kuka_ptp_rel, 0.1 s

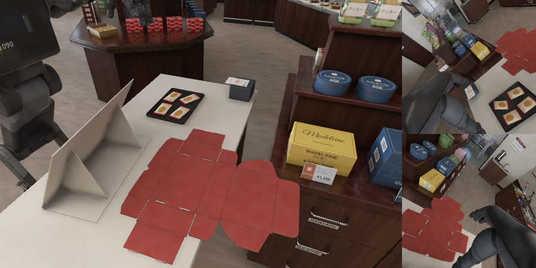R joints 117 8 -86 68 -101 89 -120, 544 20 1318, 0 -1 -100, 100 0 0, 96, tips 15 -12 123, 21 106 124, 4 106 125, -13 107 122, -28 104 102. L joints 24 94 15 104 95 -91 15, 349 478 1295, 0 0 -100, -100 0 0, 96, tips 15 12 123, 21 -106 124, 4 -106 125, -13 -107 122, -28 -104 102. Torso joints 389. Base. Camera 990 -490 1470, -34 70 -62, 90 44 1

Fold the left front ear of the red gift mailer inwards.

R: PTP_REL {A1 -0.17, A2 -0.03, A3 0.01, A4 -0.43, A5 -0.02, A6 -0.25, A7 -0.29}
L: PTP_REL {A1 -0.57, A2 0.44, A3 -0.06, A4 -0.13, A5 0.27, A6 0.63, A7 -0.03}
SET_base({forward 15.1, left -3.9, turn_left 0.54})
